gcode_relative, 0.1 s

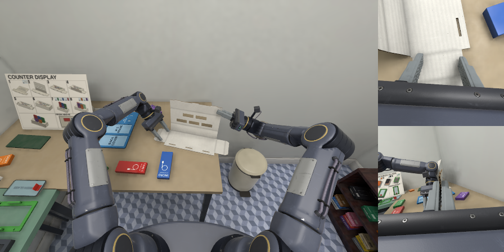R 612 -128 966, 24 93 29, 97 -21 -13, 2. L 589 156 818, -25 -52 -82, -90 44 0, 59. Base. Head 2 47. Camera 52 1 1466, 68 2 -73, 3 -100 0

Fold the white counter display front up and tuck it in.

T1 G91 G1 X-9.4 Y2.1 Z1.3 A-0.5 B-3.1 C0.1 S0.0
T2 G91 G1 X0.0 Y0.0 Z0.0 A0.0 B0.0 C0.0 S59.5
